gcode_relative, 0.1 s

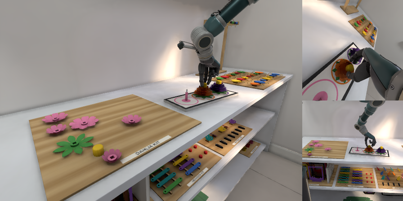R 310 -579 80, 0 0 -100, -11 -99 0, 35, tips 15 22 125, 24 72 125, 6 72 125, -10 40 66, -21 39 59. Base. Camera 100 158 261, 54 -77 -35, -82 -57 -2

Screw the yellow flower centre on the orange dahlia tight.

G91 G1 X-0.4 Y0.5 Z0.4 A0.0 B0.0 C4.3 S35.2
